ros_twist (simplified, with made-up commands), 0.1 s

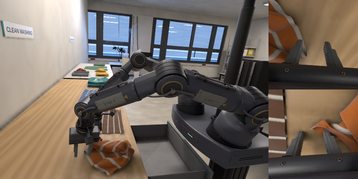R 613 -150 814, 0 0 -100, -14 99 0, 41. L 662 37 872, 10 -14 -98, 98 17 8, 44. Base. Camera 591 600 1318, -22 -94 -28, -98 21 7

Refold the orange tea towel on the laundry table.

right_twist: {linear: {x: -0.012, y: -0.001, z: 0.021}, angular: {x: -0.03, y: -0.08, z: -0.19}}
right_gripper: {position: 0.041}
left_twist: {linear: {x: 0.000, y: 0.000, z: 0.000}, angular: {x: 0.00, y: 0.00, z: 0.00}}
left_gripper: {position: 0.044}
cmd_vel: {linear: {x: 0.000, y: 0.000}, angular: {z: 0.00}}
